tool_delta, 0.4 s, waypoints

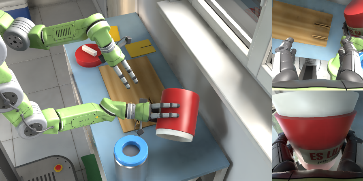R 136 992 801, 100 8 -4, -5 88 48, 126, tips 18 -79 143, 18 76 145, -18 75 146, -18 -78 144. L -58 906 946, 32 94 10, 47 -6 -88, 126, tips 18 74 147, 18 -74 147, -18 -74 147, -18 74 147. Base. Camera 1169, -1 73 68, 100 1 0

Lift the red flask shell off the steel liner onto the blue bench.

R526546504495496462497t500524506i500461507m500457506r500546507 L480573492497497516500t500500500i500500500m500501500r500500500 B500500500
